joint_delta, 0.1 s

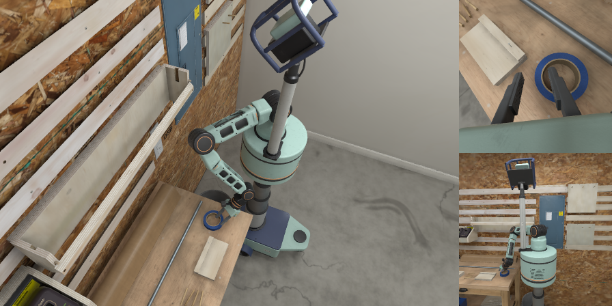R joints -47 92 33 121 16 -83 148, 134 449 81, 42 60 -68, 82 -58 -1, 38. Torso joints 479. Camera -110 1159 1642, 18 -59 -79, -93 -36 5

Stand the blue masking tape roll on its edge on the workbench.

R497514494481492506501500
